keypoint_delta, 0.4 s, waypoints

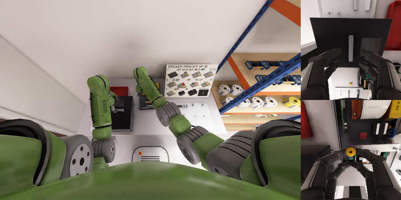R -59 710 449, 1 100 -1, 100 -1 4, 19, tips 18 -17 146, 18 18 147, -18 5 146, -18 -6 146. L -253 636 312, 0 100 0, 0 0 100, 46, tips 18 31 147, 18 -31 146, -18 -31 147, -18 31 146. Base. Head 0 60. Camera 824, 0 87 50, 100 0 0

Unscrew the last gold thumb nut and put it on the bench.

R499497498494501503503501503t500499500i500501500m500501500r500499500 L500500500499500504499500495t500500500i500499500m500499500r500500500 B500500500
